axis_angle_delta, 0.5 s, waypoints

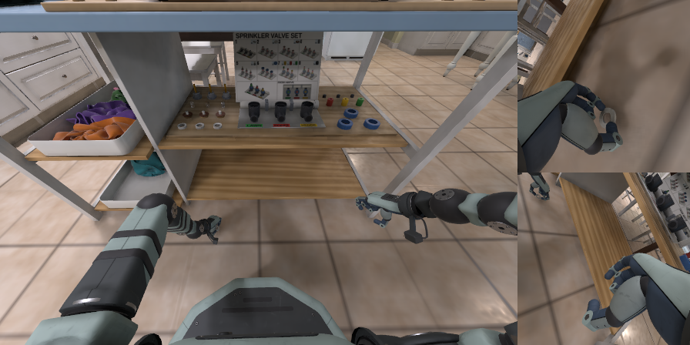R 385 -341 373, -1 0 -100, 86 50 -1, 24, tips 14 14 91, 14 65 92, 5 36 62, -8 34 55. L 521 200 16, -1 0 -100, -94 35 1, 13, tips 14 -21 91, 14 -56 92, 5 -37 54, -8 -35 48. Base. Camera 132 -2 852, 68 -1 -74, -2 -100 0

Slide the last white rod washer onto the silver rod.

right position: 0.0 0.0 0.0; gripper: 2.4; thumb: 0.0 0.0 0.0; middle: 0.0 0.0 0.0; ring: 0.0 0.0 0.0
left position: 0.0 0.0 2.9; rotation: -0.68 0.73 0.06 0.1; gripper: 0.0; thumb: 0.0 -0.3 -0.2; index: 0.1 0.5 -0.3; middle: 0.0 -0.1 -0.1; ring: 0.0 0.0 0.0
